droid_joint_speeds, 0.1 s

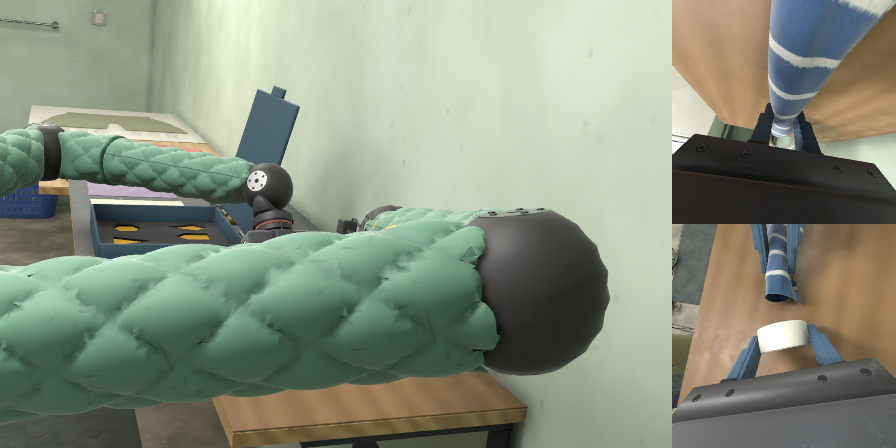R joints 105 29 -105 106 -57 49 139, 690 131 46, -15 55 -82, 96 27 0, 63. L joints 92 66 -90 118 116 -62 -44, 673 241 41, 0 -62 -78, 100 0 0, 27. Torso joints 487. Camera 215 -846 476, 43 87 -24, 90 -41 11

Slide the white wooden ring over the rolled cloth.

[-0.01, -0.03, 0.00, -0.03, 0.00, 0.00, 0.00, 0.47, 0.00, 0.00, 0.00, 0.00, 0.00, 0.00, 0.00, 0.77, 0.000]
